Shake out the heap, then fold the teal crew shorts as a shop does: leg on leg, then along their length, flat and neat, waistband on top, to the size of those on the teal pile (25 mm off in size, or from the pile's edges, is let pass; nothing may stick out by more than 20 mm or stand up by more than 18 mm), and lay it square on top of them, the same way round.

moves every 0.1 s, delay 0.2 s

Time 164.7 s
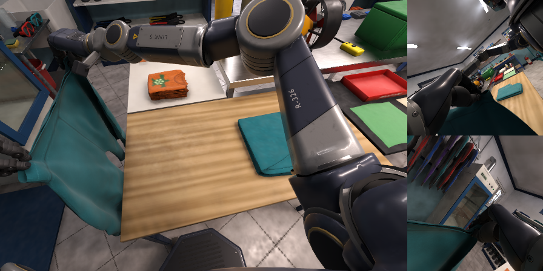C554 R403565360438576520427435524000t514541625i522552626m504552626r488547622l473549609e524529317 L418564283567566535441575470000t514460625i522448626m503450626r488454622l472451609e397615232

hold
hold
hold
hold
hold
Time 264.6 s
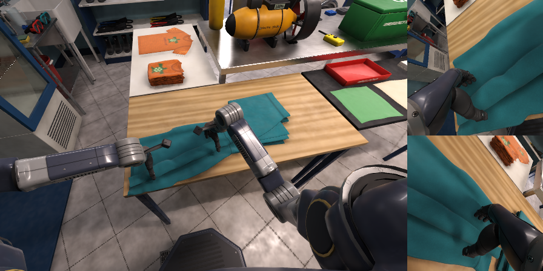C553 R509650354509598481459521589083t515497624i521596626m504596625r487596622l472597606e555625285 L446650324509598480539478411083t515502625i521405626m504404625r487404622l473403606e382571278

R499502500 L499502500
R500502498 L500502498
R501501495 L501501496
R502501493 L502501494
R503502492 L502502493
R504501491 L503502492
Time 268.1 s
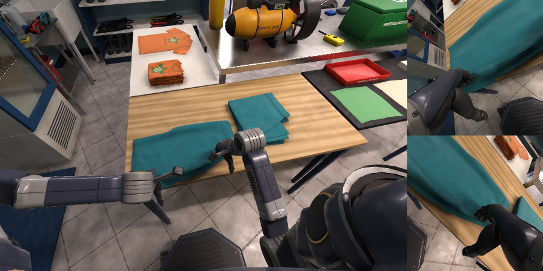C553 R521650329509598481459521589083t515497624i521596626m504596625r487596622l472597606e547632254 L457650301509598480539479411083t515502625i521404626m504404625r487404622l473403606e385577279

R504502490 L504501488
R503501491 L504502490
R502501493 L503502492
R501501496 L502502494
R499501499499500500500
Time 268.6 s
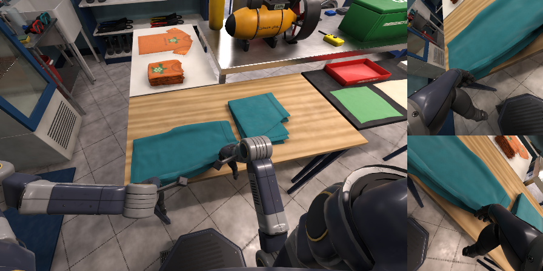C553 R524650323509598481459521589083t515497624i521596626m504596625r487596622l472597606e542631246 L460650293509598480539479411083t515502625i521404626m504404625r487404622l473403606e387581280

R499501501
hold
R498501501
hold
hold
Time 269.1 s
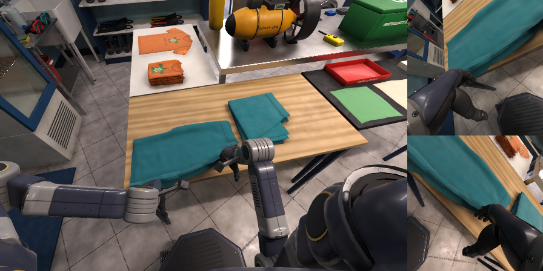C553 R524650321509598481459521589083t515497624i521596626m504596625r487596622l472597606e541631244 L461650292509598480539479410083t515502625i521404626m504404625r487404622l473403606e388582281

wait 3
R498495501 L498496500e508500509
R498488501 L498489500
R498484501 L499485501
R498482501t500503500i500498500m500498500r500498500l500498501 L498483502500501500500t500498500i500502500m500503500r500502500l500502501
R498483502502496501500t500505501m500499500 L497484502502507500500t500496500m500501500
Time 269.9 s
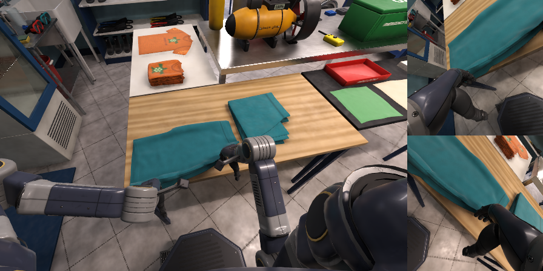C553 R524646321509598481459521589083t515497624i521596626m504596625r487596622l472597606e542631246 L461647291509598480539479410083t515502625i521404626m504404625r487404622l473403606e388580281

R499485503503493502500t500504500i500498500m500497500 L495486503504512500500t500498500i500502500m500503500
R501487506504492503500t500504500m500499500r500497500l500497501 L492487505505514501500t500497500m500501500r500503500l500503501
R502488508504492503500t500511501i499495501m500497500r500495500l500496502 L488488507505515501500t501489501i500506501m500504500r500505500l500504502e491476498
R503490510504492502500t500503500i500496500m500495500r500496500 L485491509505515500500t500497500i500504500m500505500r500504500e487472491
R503492511504491502500t500503500r500496500l500496501 L482493510505515500500t500498500m500505500r500504500l500504501
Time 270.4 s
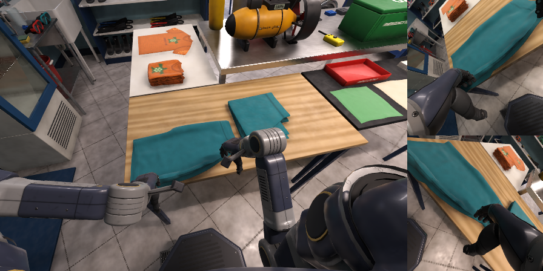C553 R524638322508599486451516586076t515502625i521594626m504593625r487594622l472595607e546632252 L460638293505599485525484405077t515499625i521407626m504406625r487406622l473405607e384573280

R503494512503492503500t500499499i500499499m500495500r500497500 L481494511504514501500t500501499i500501499m500504500r500503500
R503496512503493503500t500501500i500497500m500496500r500496500l500497501 L481496512504513501500t500499499i500503499m500504500r500504500l499502500
R503498511503494502500t500501500i500499500m500499500 L483499511503510500500t500498500
R502500509502496501500t500507500i500496500m500498500 L486501508502507500500t500495500i500503500
R500501505t500501500i500498500m500499500 L492501504501504500500t500499500l500500499
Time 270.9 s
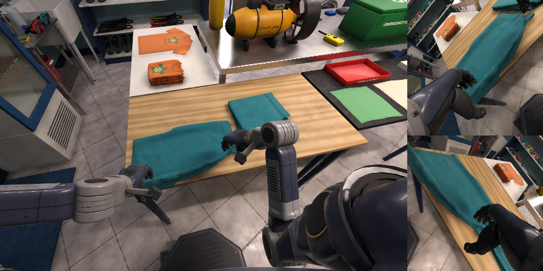C553 R527633328504600494438507578066t515507625i521589625m504587625r487588622l472589609e549632258 L451633298500600493498493400066t515494625i521412625m504413625r487413622l474414610e374556267

Rt500502500m500498500 L496501502
R499501501500500500500t500497500m500500499 Ll500500499
Rm500500499 Ll499494498
Rm500501500 Ll498493498
R499501502l500501500 L499502502t500501500i500499500m500499500r500499500l498492498
R502500503 L504502504500502500500
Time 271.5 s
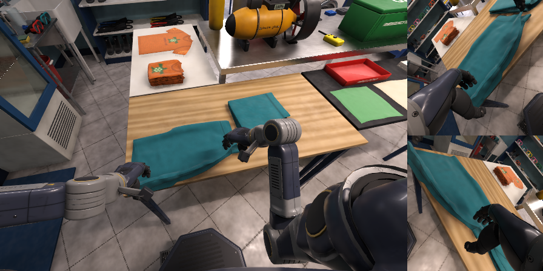C553 R528633330503600496435505576061t515510625i521586626m504585625r487586622l472588610e550631260 L448633300499600494491494401062t515492624i521415625m504414625r487414622l474419611e372551261

R506499504t500498500i500501500m500501500r500501500 L510502508499504500500t500502500i500498500m500498500r500498500
R510499506499501499500 L517502512498506500500i500498500l499496499e516502534
R513498509499502499500i500502500m500501500r500502500l500501500 L523501515498508500500t500503500i500497500m500497500r500497500l500495498e522500540
R515497511499502500500i500501500m500501500 L526501517498510501500e524500541
R515497511499502500500t500498500i500502500m500501500r500502500l500502499 L527502517498511501500t500504500i500497500m500497500r500496500l500496498e526500539
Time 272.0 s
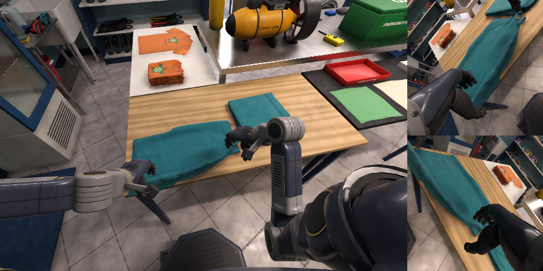C553 R531632332504600496436506576064t515507625i521586626m504587625r487587622l472589609e551631262 L453633303499600493486493401065t515493624i521413625m504413625r487413622l473413610e375552268

R514497512499502499500i500501500 L527503517498510500500e527500536
R514498513499502499500t500498500i500502500m500502500r500502500 L527503516497510500500t500503500i500496500m500497500r500497500l499494498
R513498513499502499500i500501500e512496508 L527502516497510501500t500502500
R512498514499502499500t500498500i500502500m500502500l499505499 L527503516498510501500t500503500i500497500m500496500r500497499l499494498
R513498515500502499500i500501500 L526503516498511500500i500498500
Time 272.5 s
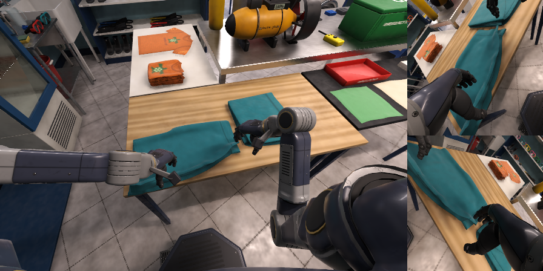C553 R539630337504600494438507578067t515506625i521588626m504588625r487589622l473588610e556630268 L466634310496599490469489405072t515497624i521410625m504410625r487408622l474411609e386551285

R512499515500502499500t500498500i500502500m500502500r500502500 L526503516498511500500t500503500i500497500m500496500r500497500l500497499e531499524
R511499515499502499500i500501500l500502499 L525503516498510501500m500498500l500498499e531499523
R511499516499503499500t500497500i500503500m500503500r500503500l500503499 L526504515498510501500t500502500e533499522
R511499518499504499500 L528507516498510500500e536504521
R510499520498505499500t500496500i500504500m500504500r500504500l500503499 L529511516498511500500e537506520
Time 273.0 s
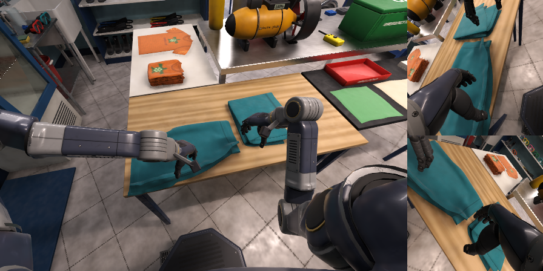C553 R546629344505600493441509580072t515503625i521590626m504590625r487591622l472592608e562627275 L482635318492599486451484414081t515501624i521405625m504405625r487405622l473404607e399550296

R508499521498505498500 L528516515498511501500e536511518
R506500521498505498500t500497500i500503500m500503500r500503500l500502499 L524519513499510501500e534514515
R501502516497506498500 L513521508499508501500
R495503511497506498500 L503522504500505500500
R491505505497504498500 L498520500
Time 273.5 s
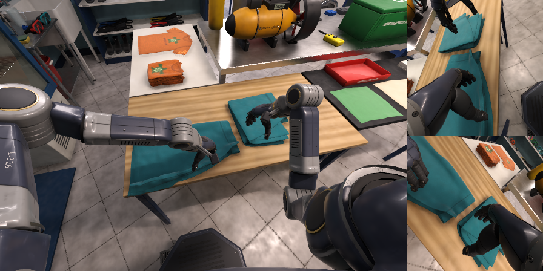C553 R552628354507599489448513585081t515499625i521595626m504595625r487595622l472596607e566623283 L498640326486598484435479427083t515503624i521404625m504404625r487404622l473405607e414555304

R490505502497503498500l500502499 L495517499
R493504501 L496511500500500500500
L498504501
hold
hold
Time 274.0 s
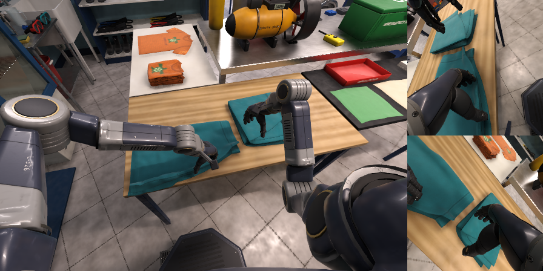C553 R550630357509598482456520588083t515498625i521596626m504596625r487596622l473595607e566621287 L499650327485598485431479431083t515503624i521404625m504404625r487404622l473405607e416561305

hold
hold
L496501499
L493502496
L490502493e502494501
L488501491e499494500
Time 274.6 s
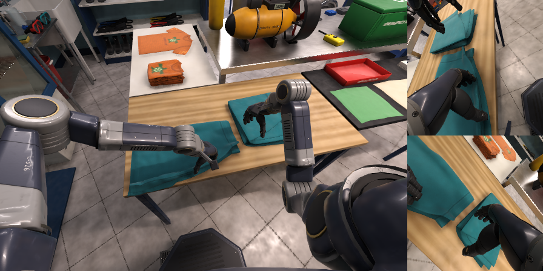C553 R550630357509598482456520588083t515498625i521596626m504596625r487596622l473595607e566621287 L499650326485598485431479431083t515503624i521404625m504404625r487404622l473405607e416561304

L487501491
L486502491
L485502490499500500500
L484501490
L484501491
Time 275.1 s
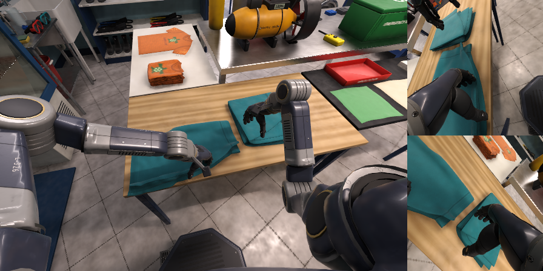C553 R550630357509598482456520588083t515498625i521596626m504596625r487596622l473595607e566621287 L493650321485598485431479431083t515503624i521404625m504404625r487404622l473405607e410560302

L485502492e495495498
L484502493
L484502493
L484501493
L483501493
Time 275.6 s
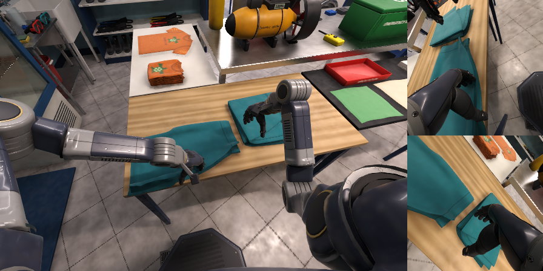C553 R550629357509598482456520588083t515498625i521596626m504596625r487596622l473595607e566621287 L486650317485598485431478431083t515503624i521404625m504404625r487404622l473405607e403558299

L483502493
L483502494
L483502494e495496496
L483501494e495494496
L484501494e494497495
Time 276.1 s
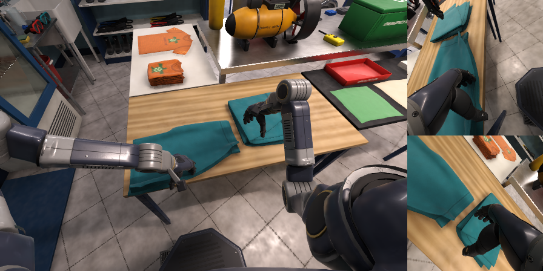C553 R550629357509598482456520588083t515498625i521596626m504596625r487596622l473595607e566621287 L478650312485598485431478431083t515503624i521404625m504404625r487404622l473405607e395557293

L485502495e494499495
L487502497e498497498
L490502499e500498500
hold
L498501500
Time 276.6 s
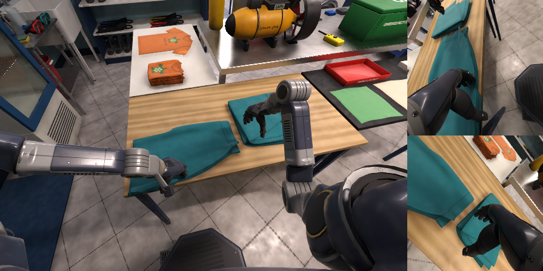C553 R550630357509598482456520588083t515498625i521596626m504596625r487596622l473595607e566622287 L469650309485598485431478431083t515503624i521404625m504404625r487404622l473405607e390554289

hold
hold
hold
hold
R495502500500501500500 L495502500
R490503500500502500500 L491502499
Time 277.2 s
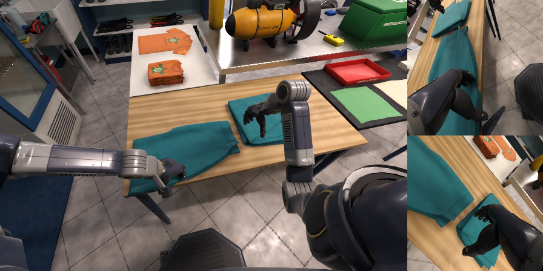C553 R550630357509598482456520588083t515498625i521596626m504596625r487596622l473595607e566622287 L468650308485598484431478431083t515503624i521404625m504404625r487404622l473405607e389554288

R486505499499502499500 L488502498
R484506498499503499500 L485502497
R483507498499504500500 L483502495
R482508498500504500500 L482501495
R484509498500504500500 L482501496
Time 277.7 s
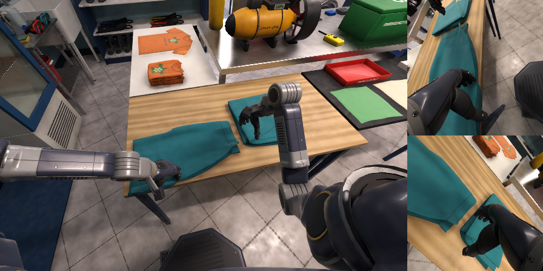C553 R544632356509598481460521589083t515498625i521596626m504596625r487596622l473595607e564622286 L463651306485598485431478431084t515503624i521404625m504404625r487404622l473405607e386553285

R485509497499504500500 L481502496
R487510498499504500500 L482502495e494492492
R489511499499503500500 L482502495
R491511499499503499500 L482502496
R493511499500503499500 L481501497
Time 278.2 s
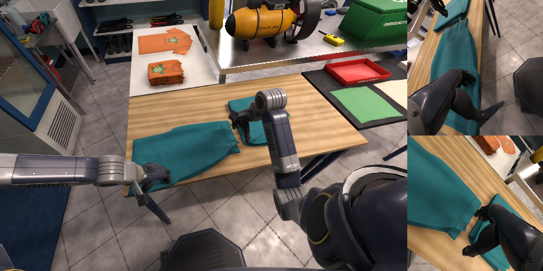C553 R537635355507598480467521592083t515498625i521596626m504596625r487596622l473595607e560624284 L454651304485598485431478431084t515503624i521404625m504404625r487404622l473405607e381548278

R494514500 L481501496
R495516500 L482502496
R496518499 L481502497e494498488
R497519499 L481502497e491501484
R497517499 L481501496e490503481
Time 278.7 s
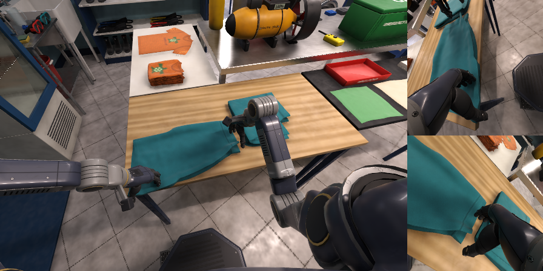C553 R534642354507598479470522593083t515498625i521596626m504596625r487596622l473595607e558626280 L445650301485598485431478431084t515503624i521404625m504404625r487404622l473405607e378543272

R497514498 L481501496e490501481
R498510498 L481501497e491501481
R499506497 L480501497500500500500e492502480
R500503495 L479501497e492500479
R501502491 L478501496e493500479
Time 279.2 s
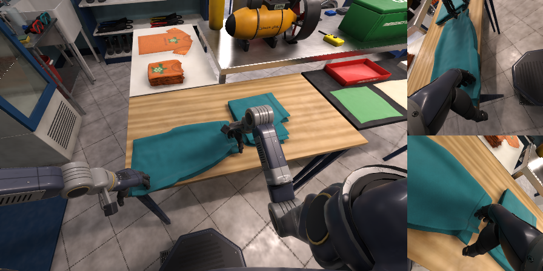C553 R533650352507598479470522593083t515498625i521596626m504596625r487596622l473595607e556628275 L434651298485598485431478431084t515503624i521404625m504404625r487404622l473405607e374542263

R502502487 L478501496e493502477
R503502484 L479501496e493503476
R503502484 L480501497e494504477
R503501484 L480501497e494505475
R503501483 L481501497e495506475
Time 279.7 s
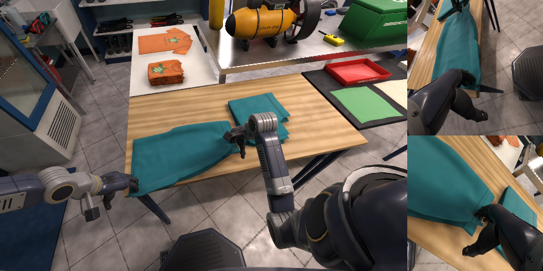C553 R535650345507598480470521593083t515498625i521596626m504596625r487596622l473595607e554630268 L424650295485598485431478431084t515503624i521404625m504404625r487404622l473405607e370541252

R504502482499500500500 L482501497e496506476
R504502482 L483501497e497506477
R504501481 L483500498e498506477
R504501482 L485499498
R504501484t500499500i500501500r500499500l500501500 L487499499t500499500i500501500l499499500
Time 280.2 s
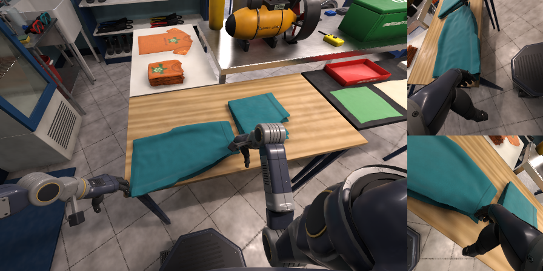C553 R538651336507598479470522593084t515498625i521596626m504596625r487596622l473595607e549632258 L417651293485598485431478431084t515503624i521404625m504404625r487404622l473405607e367547238

R502501489500499500500t500504500i500498500m500498500r500495500l500498501 L491498500500502499500
R501500494501497500500t500502500r500498500l500501500 L494497501501503499500r500502500l499500500
R500496497501495500500t500503500i500498500r500496500l500498501 L495495503502503498500t500495501i500503501m500502500
R500490498501494501500t500509501i500495501m500496500r500497500l500497501 L496492503502504497500t500497500i500503500m500503500r500502500l500501501
R501486499502493501500t500501500i499500500m500499500 L496488504503505497500t500495500m500501500r500502500
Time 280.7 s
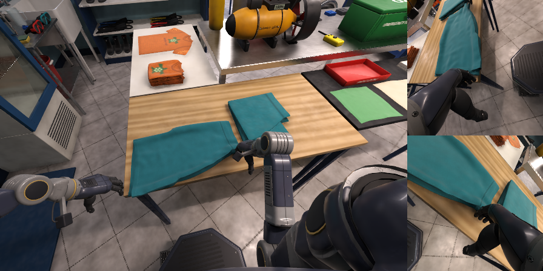C553 R540650328507598481467521592079t515500625i521594626m504595625r487593622l473594607e543631250 L412648293485598486429480433082t515502624i521405625m504404625r487405622l472404607e367550231

R502483499502493501500t500506500i500497500m500498500r500500499l500501500 L497485505503505497500t500500499m500503500r500502500
R502480500502494501500t500496499i500503499 L497485505502505497500t500497500i500501500l500501500e502493491
R501480501501494501500t500504500i500498500m500497500r500501500l500501500 L497485505502505497500t500493501i500504501m500504500r500502500l500501500e502492492
R501484501501495500500t500498499m500499500 L497488505501504498500t500499500i500501500m500502500
R501488501501497500500t500503500i500498500m500499500 L497491504501502498500t500502500
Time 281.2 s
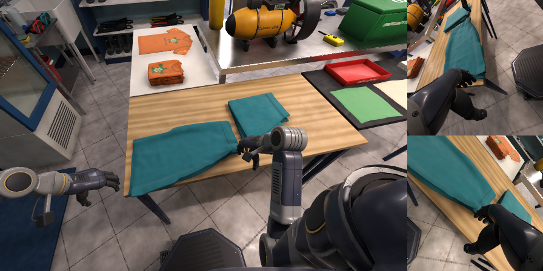C553 R541640327507599486456516588073t515504625i521593626m504592625r487591621l473593608e545632254 L412640295490599493422488439074t515497624i521409625m504408625r487407622l473408608e367551224

Rt500498499 L497496503
R498499501t500498500 Ll499496499
hold
hold
hold
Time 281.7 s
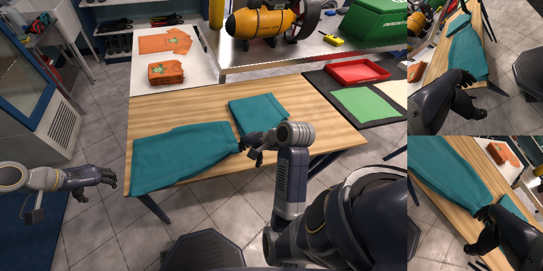C553 R542636327508599487452515586072t515504624i521591626m504591625r487591622l473593608e548632258 L412636296492600494420490441073t515497625i521409625m504410625r487409622l473410609e368551222

hold
R499501502
hold
hold
R499501501
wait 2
R496500501500497500500i500499500 L501500507500501500500
R493499501500495501500i500501500r500499500l500499500 L504498513500502500500t500501500r500501500l500501500
R490498501500494501500t501505500i500498500m500498500 L506497519500503499500t500496500i500503500m500501500
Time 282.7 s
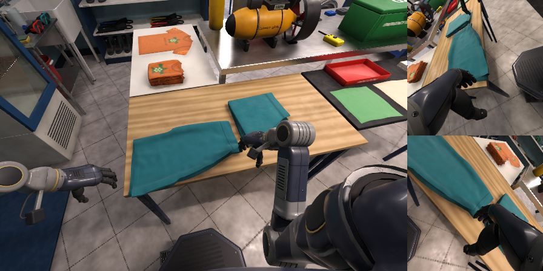C553 R542636327508599487452515586073t515503624i521591626m504591625r487591622l473593608e548632258 L412636296492600494420490441073t515497625i521409625m504410625r487409622l473408608e368551222

R487497501501493501500t500502500m500499500 L508496524501503498500t500498500i500502500r500501500
R484497501501491501500t500504500m500499500r500499500 L510496526501504499500t500497500i500502500e499496527
R483497500501490501500t500499500m500499500r500499500l500499501 L511496528501504499500t500500499m500501500r500501500l499497499e500493531
R483498500501490501500l500497501 L512496528501504498500t500497500i500502500
R482498500501490501500t500499500i500501500m500499500r500498500l500498501 L513497528501504498500t500501500i500501500r500502500l499498499
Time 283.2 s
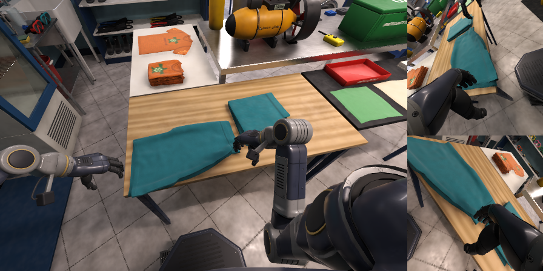C553 R537634327507599489441513580069t515506624i521589626m504590625r487590622l473592608e550631260 L417634306493600496416492446069t515495625i521411625m504410625r487410622l473412609e367553233

R481499500501490501500t500505500i500498500m500499500 L513499528501504499500t499500500m500501500
R481499500501490502500t500501500m500499500 L513499528501504499500t500499500r500502500
R480500501501490502500t500503500m500499500 L513499527501504498500t500499500m500502500
R480500501501490501500t500499500i500499500m500498500r500499500l500499500 L513500526501504498500m499500500l499497499e507498528
R480500500501490501500i500499500 L514501526501504499500t500495500i500503500m500501500r500501500e508498529
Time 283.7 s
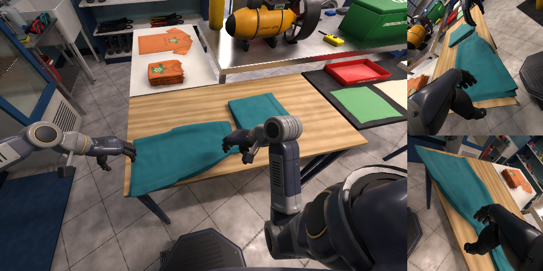C553 R527633327507600493427510567065t515508624i521588626m504588625r487588622l472590609e551631262 L425631321496600497412495452067t515494624i521413625m504411625r487412622l473413610e368556249

R479500500501490502500i500501500m499500500r500498500l500499500 L515501526501504499500t500499500i500501500r500501500l499498499e509499528
R478501500501490502500t500505500i500498500m500499500 L515501526501504499500t500495500i500503500m500502500
R478501500501490501500t500501500l500499500 L515501526501504499500t500501500i500501500m500502500r500501500l500501500
R478501499500490501500t500504500 L515502525501504498500
R477501499500489502500t500499500m500499500r500499500 L516502525501504498500t500501500m500501500r500501500l499497499
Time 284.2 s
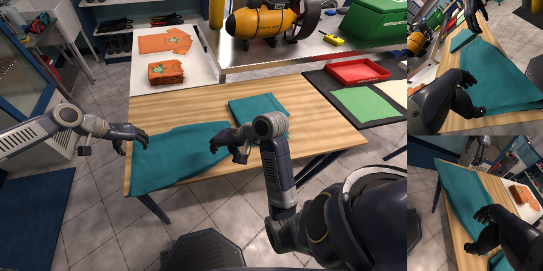C553 R517632327505600497415506552064t515508625i521587626m504587625r487587622l473589609e552631266 L434630335498600499409498459063t515491624i521414625m504413625r487413622l473415610e373559264

R474502500500487502500m500499500e504498505 L518503527501503499500m500501500r500501500
R471504500501486502500t500499500l500499500e505497508 L521505528500503500500r500501500
R469505499500486502500i500499500m500499500 L523506529500503500500m500501500
R467506499500486502500i500500499r500499500 L524507530501503499500r500501500l499497498e525501530
R465507499500486502500t500505500i500498500m500499500 L524508529501503499500i500501500m500501500
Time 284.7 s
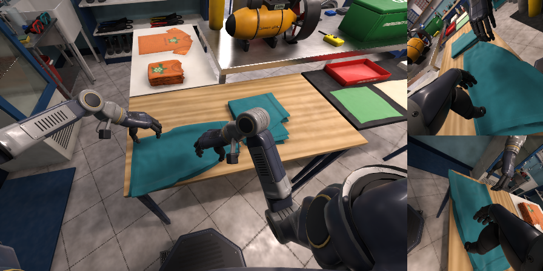C553 R503633326503600499405504531061t515509625i521585626m504585625r487586622l473587609e554629273 L445631349500600500406500466061t515491624i521415625m504415625r487414622l474416611e381564279

R465508498500486502500t500499500i501500500r500499500 L524510528500503499500r500501500
R468510498500486502500t500500499i500499500m500499500 L523511526500503499500t500495500i500503500m500501500
R471511499500486502500t500499500m500499500r500499500l500499500 L521512524501503500500t500499500i500501500r500501500l499496498
R474511499500486502500 L517513521501503500500t500495500i500503500m500502500l499497498
R478512499501486502500t500501500i500499500r500499500 L514515517501503499500t500501500i499500500m500501500r500501500l499498499
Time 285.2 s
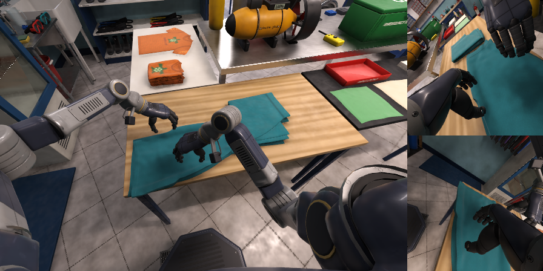C553 R485636325501600499400501504059t515510624i521584625m504584625r487585622l473587609e553626283 L459635363502600499404502472059t515490625i521416625m504416626r488415622l474417611e397569293

R485514500500487502500m500499500 L508516512501503499500i500499500l499498499e520504510
R491516501500489502500 L504517507i500499500l499497498
R496521501500493501500 L501521504500501500500
R498524501 L499525502l499496498
R499523501 L499523502
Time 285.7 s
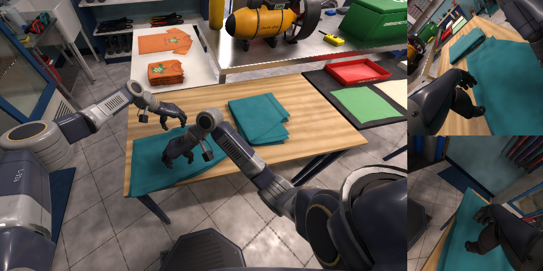C553 R476643324498600499402498479057t515511624i521583625m504583625r487584622l473586609e551624289 L466643371503600500403503477057t515489625i521417625m504417626r488416622l474418611e410574300

R499519501 L499519502l499497498
R499511500 L499511502l499497498
R499504501 Ll499497498
Ll499496498
Ll499496498
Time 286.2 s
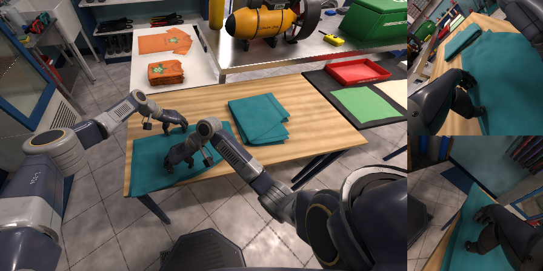C553 R476653324498600499403497477057t515511624i521583625m504583625r487584622l473586609e551626285 L466653371503600500403503477057t515489625i521417625m504417626r488416622l474418611e414580300

Ll499496498
hold
L499502503l499497498
Ll499497498
Ll499497498
Ll499496498
Ll499496498
Ll499496498
R498502501 L499504502
R498503501 L499506503
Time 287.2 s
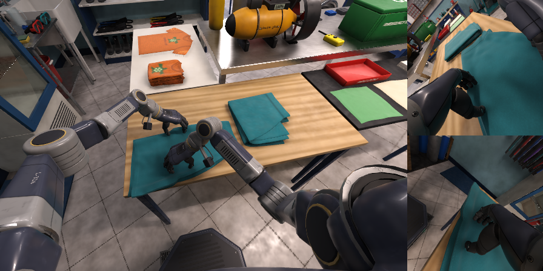C553 R476653324498600499403497477057t515511624i521583625m504583625r487584622l473586609e551626285 L466652371503600500403503477057t515489625i521417625m504417626r488416622l474418611e415580300

R499504501 L499507503
R499504501 L500508502l499497498
L499508502l499497498
R498503501 L498509502l499497498
R498504501 L498510502l499496498
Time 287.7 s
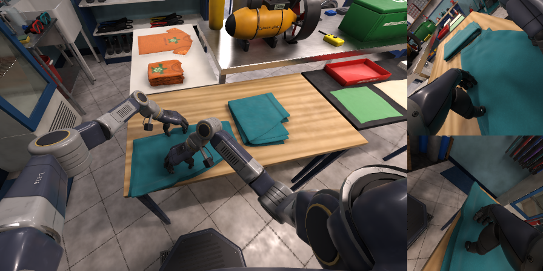C553 R476653324497600499403497477057t515511624i521583625m504583625r487584622l473586609e551626285 L466654371503600500403503477058t515490624i521417625m504417625r488416622l474418611e416581300

Lt499499500l499496498
R499504502 L498509501
R499504502 L498508501
R498504502
hold
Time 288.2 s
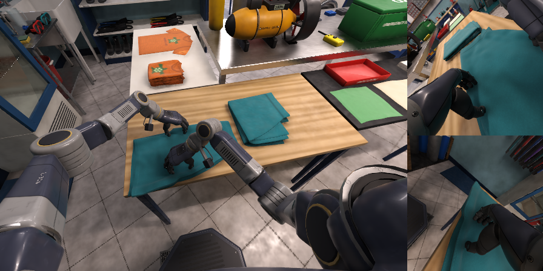C553 R476654325497600499403497477057t515511624i521583625m504583625r487584622l473586609e551626285 L466655372502600501403502477058t515490624i521417625m504417625r488416622l474418611e417581301

hold
L498508502r500500499
Rt500500501 Lt499498500
R499504502 Lt498498500
R499505502
Lr500500501
Rt500499500
hold
R499506502 L498509502m500499499
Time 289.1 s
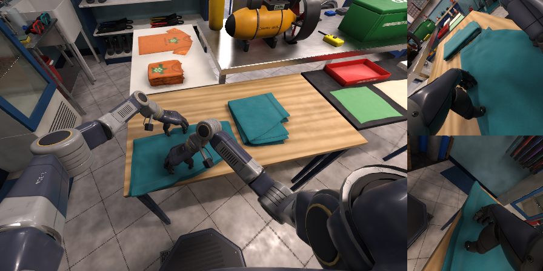C553 R475654325498600499403498477057t515511625i521583625m504583625r487584622l473586609e551626285 L466655372502600501403502477058t515490624i521417625m504417625r488416622l474418611e417581301

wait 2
Rt500502500i500498500m500499500r500493500l500494500 Lt499496500i500502500m500500501r500506500l499500498
Rt500510499i500494500m500497500 Lt500489500i500505500m500503501l499503498
Rt501517498i500490500m500495500l500495500 Lt501481498i500509499m500505500
Rt501520497i500490499m500494499r500497500l500497500 Lt501479497i500510499m500505499
R498505501t502523496i500488499m500492499r500496500l500496500 L499508501t501476495i500513498m500508499r500504500l499503500
Rt501513498m500493499r500494500l500494500 Lt501485497i500510499m500507499r500505500l499505500
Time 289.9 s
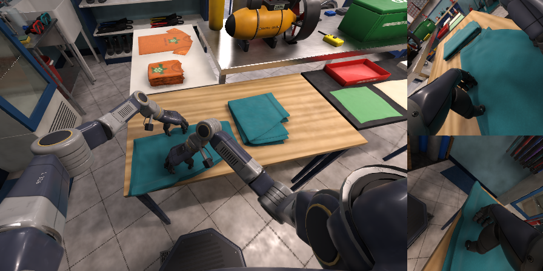C553 R476655325498600500403498477049t515515624i521578625m504581625r487577622l473580609e551626285 L466655372502600501403502477050t515485624i521420625m504419625r488422622l473421609e417581301

Rm500494500r500493500l500493500 L498508501i500508499m500507500r500507500l500506500
R499505501t500500501m500495500r500493500l500493500 Lt500500501i500505500m500505500r500507500l500506500
R499505501t500497501r500494500l500494500 Lt500503502i500503501m500503501r500506500l500505500
Rt499496501i500499500l500495500 L497508502t499505502l500504500
R499506501t499496501r500497500 L497509502t499505502r500503500l500504500
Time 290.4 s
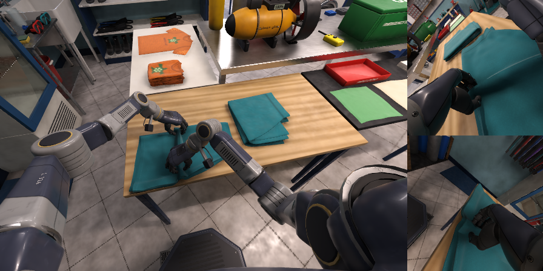C553 R475655325497600499403497477022t516533622i521568624m504572624r487570622l473573609e551626284 L467655372503600501403503477022t516465621i521430624m504427624r488428622l472426609e417582301

Rt499495502m500499501 Lt499505502m500502501r500503500
Ri500500501 Li500501500m500502500
Rt500493502i500502501m500500501r500503500l500503500 Lt500507501i500499500m500501500r500498500l500498500
Rt500492501i500504500m500501500r500506500l500506500 Lt499509501i500498500m500499500r500495500l500495500
Rt500491501i500504500m500502500r500507500l500507500 Lt499510501i500497500r500494500l500494500
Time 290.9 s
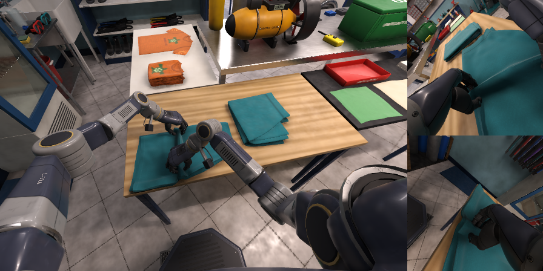C553 R475655325497600499403497477022t515531623i521567625m504570625r487565622l472567609e551626285 L467655372504600501403504477023t516468623i521431625m504429625r488434622l472432609e417582301

Rt500491501i500504500 Lt499510502
Rt499490501i500504501 L496509501t500510502
Rt500498501i500502501r500495500l500495500 Lt500503501i500499500r500505500l500505500
Rt500505500i500498500m500498500 Lt501496500i500503500m500502500
Rt501512498i500494499m500496499 Lt501489498i500506499m500504499
